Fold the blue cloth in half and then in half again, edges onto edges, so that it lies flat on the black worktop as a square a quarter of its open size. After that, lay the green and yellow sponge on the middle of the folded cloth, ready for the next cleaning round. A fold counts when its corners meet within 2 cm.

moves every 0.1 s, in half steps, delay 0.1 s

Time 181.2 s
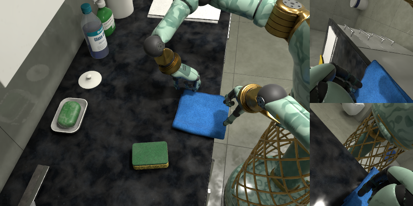C553 R513672391492600503599508490024t513514604i513564605m505537563e526614430 L538658359454589497486489402043t513498604i513423605m506463562e579607293

R506506494496466502500 L512494488500498496500e504506493
R505504496496478502500 L510494492e501512494
R504500498499488502500e497506494 Le498508499
hold
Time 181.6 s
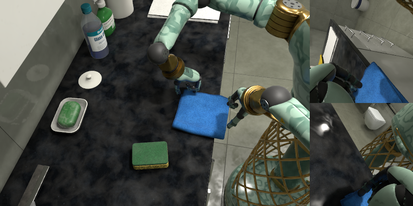C553 R513673390490599498599510513024t513514604i513564605m505537563e524614427 L539657357457590497487490401043t513498604i513423605m506463562e581607290

R504500500
hold
R503500499501502498500
R502498501501502487500
R500500500504500474500
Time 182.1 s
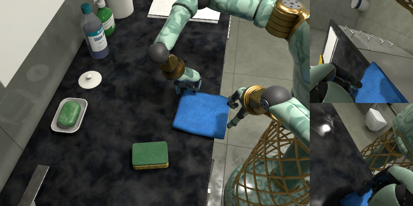C553 R513673390490600499599510513024t513514604i513564605m505537563e524615427 L539657357457590496487490401043t513498604i513423605m506463562e581607290

R498502499504500470500
R498506499503500472500
R503506499503500479500
R507504500503500488500
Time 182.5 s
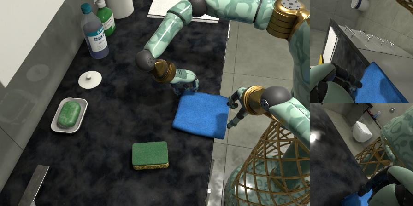C553 R513674390511599501598489513024t513514604i513564605m505537563e521617420 L539657357457590496487490401043t513498604i513423605m506463562e581607290

R510502499
R513502498501500498500
R514500499
R513500498
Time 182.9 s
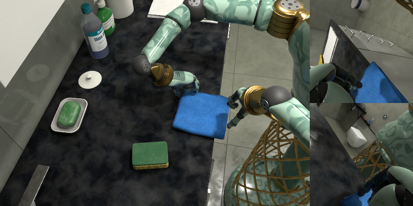C553 R514675389517598502598482513024t513514604i513564605m505537563e521618418 L539657357457590496487490401043t513498604i513423605m506463562e581607290

R510502499
R507504500499500502500
R505506499499500506500
R505506499498500511500
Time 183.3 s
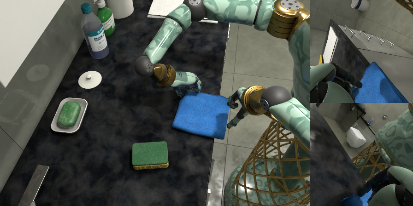C553 R515675389517598502598483513024t513514604i513564605m505537563e521618419 L539657357457590496487490401043t513498604i513423605m506463562e581607290

R507508500498500515500t499500500
R506508501498500515500
hold
hold
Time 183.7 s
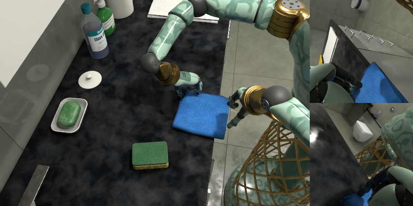C553 R515676389507600501599493513023t513515604i513564605m505537563e522617422 L539657357457590496487490401043t513498604i513423605m506463562e581607290

hold
Rt500505500i500496500
hold
hold
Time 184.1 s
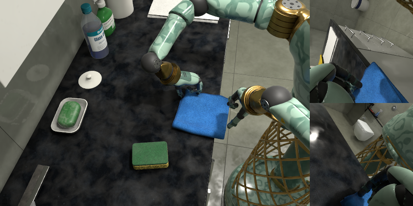C553 R515676389507600501599493513021t513516604i513564605m505537563e522617422 L539657357457590496487490401043t513498604i513423605m506463562e581607291

Rt500504500i500495500
Rt500504500
R503504499i500495500
Rt500504500i500495500
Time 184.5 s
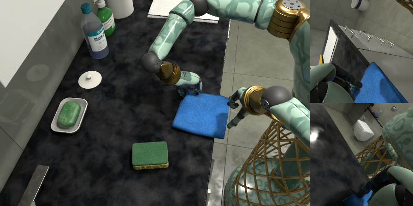C553 R516676389507600501599493513016t513520604i512562605m505537563e522617422 L539657357457590496487490401043t513498604i513423605m506463562e581607291

Ri500494500
Ri501496500
Rt501506498i502491498m500500498
Rt501508498i502490498m500500497
hold
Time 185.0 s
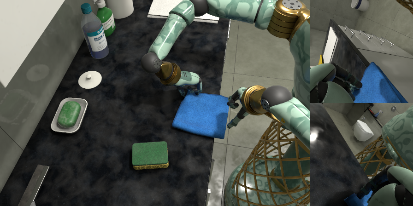C553 R516676389507600501599493513011t513524604i513559605m505536562e522617422 L539657357457590496487490401043t513498604i513423605m506463562e581607291

Rm500500497
Ri500496499m500500497
Rt500502500i500496499
Rm500500497
Rt500502500
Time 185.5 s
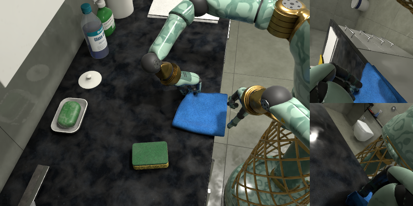C553 R516676389507600501599493513002t514530603i513552604m505537557e522617422 L539657357457590496487490401043t513498604i513423605m506463562e581607291

Rt500501500m500500497
Rt500499500i500500501m500501499
R498504499t500498501m500500501
R493504500i500501501m500500502
R490504501m500500503
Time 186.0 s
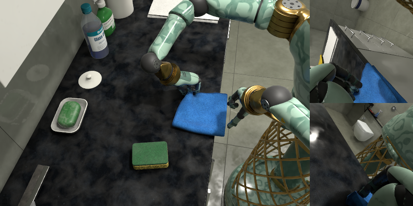C553 R515676389507600501599493513004t513528604i513553605m505537555e522617422 L539657357457590496487490401043t513498604i513423605m506463562e581607291

R487504502m500500503
R485506503m500500503
R482506503t500499500
R480504502m500500502
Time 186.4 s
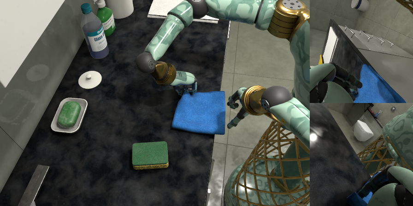C553 R512676390508600501599492513006t513528604i513556605m505537559e521617420 L539657357457590496487490401043t513498604i513423605m506463562e581607291

R480504502
R480506502
R480504502m500500501
R480504502
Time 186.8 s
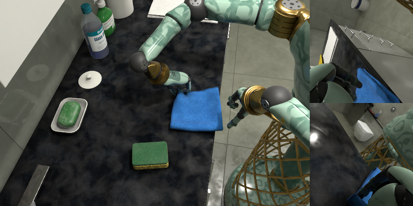C553 R507676390508600501599492513006t513527604i513556605m505536560e520618417 L539657357457590496487490401043t513498604i513423605m506463562e581607291

R480506502
R480506502
R482506503
R483506502
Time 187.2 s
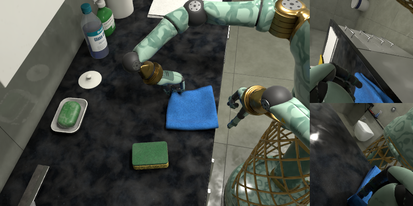C553 R503676391508600501599492513006t513527604i513556605m505536561e519619413 L539657357457590496487490401043t513498604i513423605m506463562e581607291

R483506502
R486504501
R489504503
R492506502
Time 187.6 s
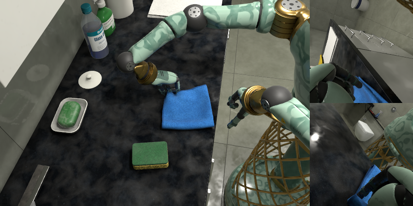C553 R499676391508600501599492513006t513527604i513556605m505536561e519620409 L539657357457590496487490401043t513498604i513423605m506463562e581607291

hold
hold
hold
hold
R500500500
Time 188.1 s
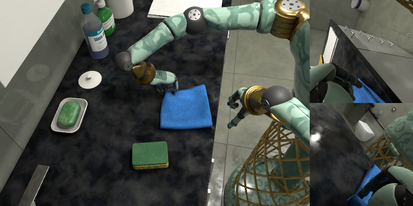C553 R498676391508600501599492513006t513527604i513556605m505536561e519620407 L539657357457590496487490401043t513498604i513423605m506463562e581607291

R500496500
R502492501i500498500
R504486500
R503480499
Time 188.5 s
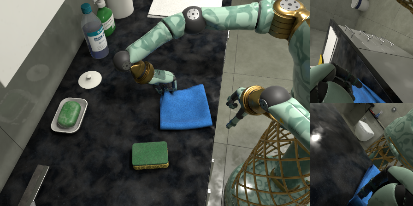C553 R497675391507600501599493513006t513527604i513554605m505536561e519620407 L539657357457590496487490401043t513498604i513423605m506463562e581607291

R502478497
R502478492 L505500499
R502480489
R501486487
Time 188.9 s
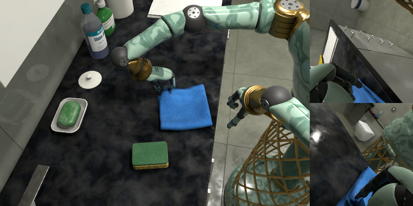C553 R496670390507600501599493513005t513527604i513554605m505536561e519618406 L539657357457590496487490401043t513498604i513423605m506463562e581607290

R504490486
R505492491
Rt499496501i499502500m500500502
hold
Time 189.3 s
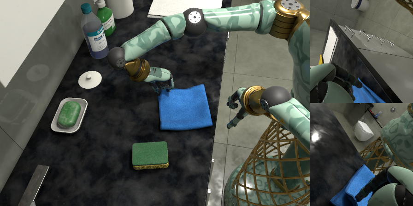C553 R495668388507600501599493513006t513527604i513554605m505536561e518617401 L539657357457590496487490401043t513498604i513423605m506463562e581607290

Rt500497500
hold
hold
hold
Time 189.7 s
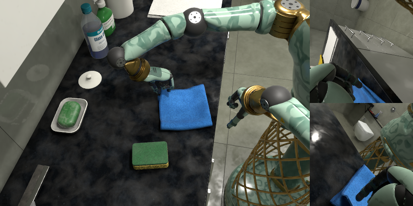C553 R495668388507600501599493513010t513523604i512556606m505536563e519617401 L539657357457590496487490401043t513498604i513423605m506463562e581607290

hold
R512500495501506503500t500492500i500508500 L506498494501496498500
R514498492501516503500t500490500i500509500 L507496488502492497500
R517496487502528501500 L508492482505490496500
R521496480502538504500i500504500 L509490477507488495500
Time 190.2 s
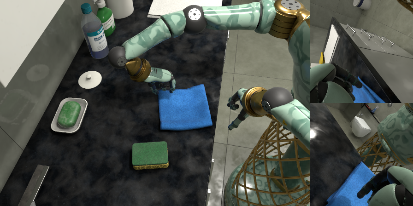C553 R496668386506600501600494505020t513516604i512563606m505536563e519616403 L540657355459591496491491401043t513498604i513423605m506463562e582607289

R525496473504548505500 L509490473509486493500
R525496469504554505500 L510488471509484493500
R524496468502558504500 L511488469509482493500
R523496469502558504500 L509488468510482492500
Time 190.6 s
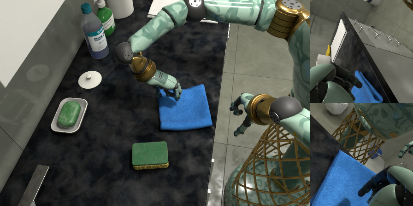C553 R499668380503600502595498469024t513514604i512565606m505536563e519613411 L541654349463593498501498400043t513498604i513423605m506463562e586606284

R523496469504558505500 L509488468510484492500
R524496468504558505500 L509488468510484492500
R524496468504558505500 L509488468507482492500
R522496466504560505500 L509488468507482492500e523510481
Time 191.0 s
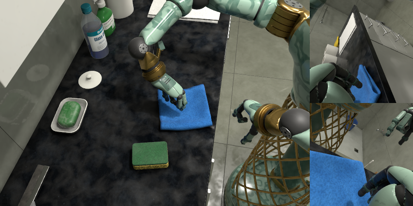C553 R503667373501600504573503431025t513514604i512565606m505536563e522610420 L543651343469595500514505401043t513498604i513423605m506463562e592607279

R521496468504560505500 L511488469509484493500
R521496468502558504500 L511488469510484492500
R519498467502556504500 L509488468510484492500
R518498469502552504500 L507488472509484493500
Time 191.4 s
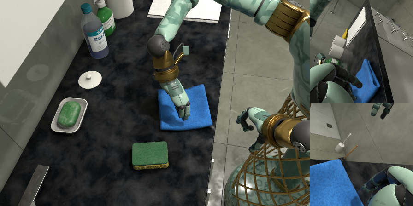C553 R507667366500600507536507407025t513514604i512565606m505536563e525607427 L544649336475597503527510404043t513498604i513423605m506463562e598608275

R517496475502542504500 L507490476507486495500
R513496482501532503500 L507492481505490496500
R511498490502522501500 L506494485502492497500
R507500495502514501500 L505496491502494497500
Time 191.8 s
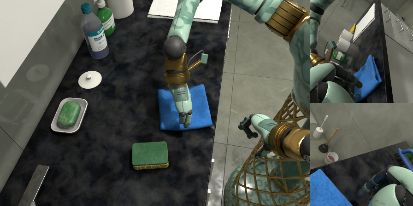C553 R510666361499600509508509401025t513514604i512565606m505536563e527602427 L545647331478597506536513408043t513498604i513423605m506463562e603608272

hold
R504498498
hold
hold
R504516500
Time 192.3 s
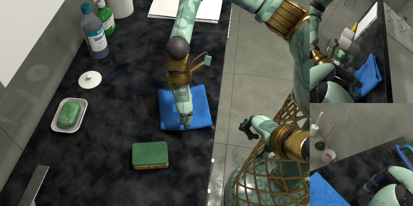C553 R510666361500600509504510401025t513514604i512565606m505536563e527600426 L545646330479598506538514409043t513498604i513423605m506463562e604608272

R504530500
R503534502
R503534502
R504530500
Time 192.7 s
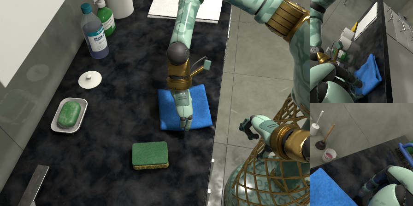C553 R510671361500600510504510401025t513514604i512565606m505536563e526602425 L546646330479598506538514409043t513498604i513423605m506463562e604608272

R503522499
R503512499
R504504500
hold
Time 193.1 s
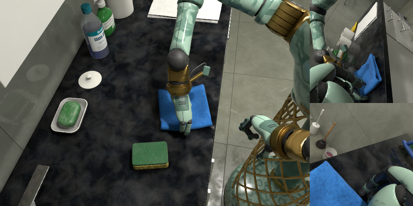C553 R510676361499600509504509401025t513513604i512565606m505536563e525603424 L546646330479598506538514409043t513498604i513423605m506463562e604608272

hold
Rt500505501i501495500
Rt500505500i500494500 L503500499
Rt500505500
Rt500506500i500494500
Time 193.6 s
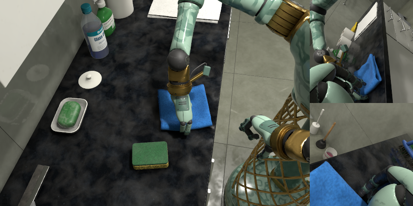C553 R510676361499600510504510401023t513514605i513562606m505536563e525603424 L546646330479598506538514409043t513498604i513423605m506463562e604608272

Ri500494500
Rt500506500i500494500
Rt500501500i500494500
Ri501493500
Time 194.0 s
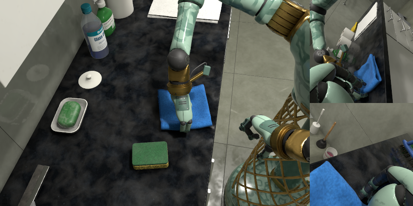C553 R510676361499600510504510401018t513515605i513555606m505536563e525603424 L546646330479598506538514409043t513498604i513423605m506463562e604608272

Ri501493500
Ri501493499
Ri501493499
Ri501494499
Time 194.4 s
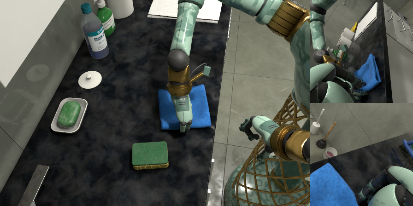C553 R510676361499599510504510401016t513513605i513548606m505536563e525603423 L546646330479598506538514409043t513498604i513423605m506463562e604608272

Ri500495499
Ri500496499
Ri500497499
hold
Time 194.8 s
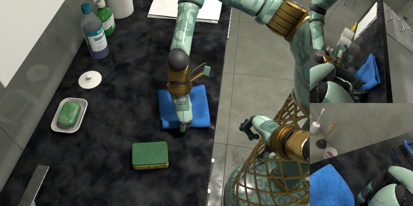C553 R510676361499599510504510401013t513514605i514542605m505536563e525603423 L546646330479598506538514409043t513498604i513423605m506463562e604608272

Ri500498500
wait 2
Rt500505500
Rt500510499i500498499m500500499
Rt501515498i501494498m500500497
R503502499t501516497i501493497
